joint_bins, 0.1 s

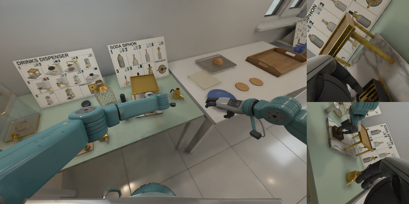R joints 9 66 -15 122 61 -44 -22, 461 -303 924, 36 -10 -93, 59 79 15, 78, tips 15 0 124, 21 93 125, 4 93 125. L joints 64 -3 -85 58 12 -86 86, 580 35 815, 7 24 -97, -93 -34 -16, 11, tips 15 -28 124, 15 -66 126, 7 -42 72. Torso joints 318. Base. Head 0 50. Camera 141 0 1369, 64 0 -77, 0 -100 0

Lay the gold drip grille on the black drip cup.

128 127 128 128 127 127 129 198 128 130 128 128 126 128 128 126 128 128 128 128 128 128 128 128 38 128 128 128 128 128 128 128 128 128 128 128 128 128 128 128
